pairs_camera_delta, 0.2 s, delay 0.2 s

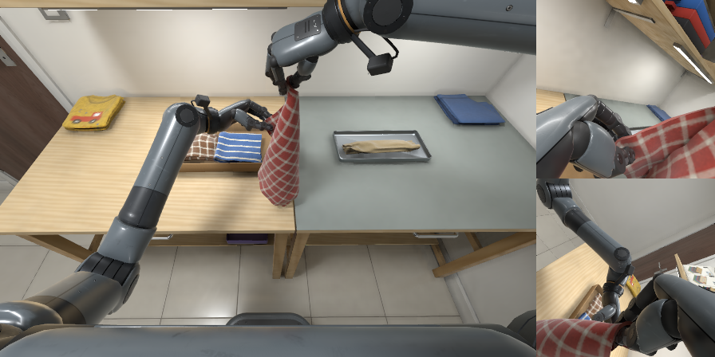R 35 -182 447, -6 24 97, -100 -6 -5, 0, tips 15 39 124, 24 52 125, 6 52 125, -14 42 56. L 2 -140 605, 89 43 16, -27 78 -57, 0, tips 17 -43 121, 24 -58 125, 6 -53 122, -14 -43 56. Base. Head 0 54. Camera 653, 0 -58 -81

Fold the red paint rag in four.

R: position x=+5 y=+2 z=-4 rotation rx=-2.8 ry=+9.3 rz=+11.5 thumb thumb_x=+7 thumb_y=+39 thumb_z=-21 index index_x=-2 index_y=-21 index_z=-10 middle middle_x=+0 middle_y=-18 middle_z=-11 ring ring_x=+0 ring_y=+0 ring_z=+0 | L: position x=-11 y=-2 z=-10 rotation rx=+0.9 ry=-3.5 rz=+1.4 thumb thumb_x=+4 thumb_y=-29 thumb_z=-16 index index_x=-2 index_y=+19 index_z=-9 middle middle_x=+0 middle_y=+13 middle_z=-7 ring ring_x=+0 ring_y=+0 ring_z=+0 | base forward=+0 left=+0 turn_left=+0.0
